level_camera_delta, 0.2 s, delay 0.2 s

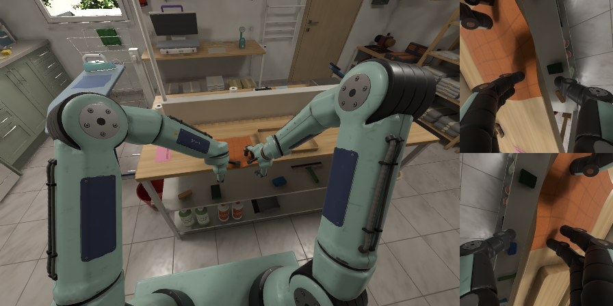R 119 680 580, -20 87 45, -36 -49 79, 72, tips 0 -52 177, 15 54 178, -15 31 179. L -34 679 555, 5 87 49, -8 49 -87, 68, tips 0 47 177, 15 -31 180, -15 -55 178. Camera 1585, 0 72 69, 100 0 0

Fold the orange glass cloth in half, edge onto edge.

R501505491516500508442t500532493i500473497m500475493 L502506491517500499471t500485498i500513496m500514499
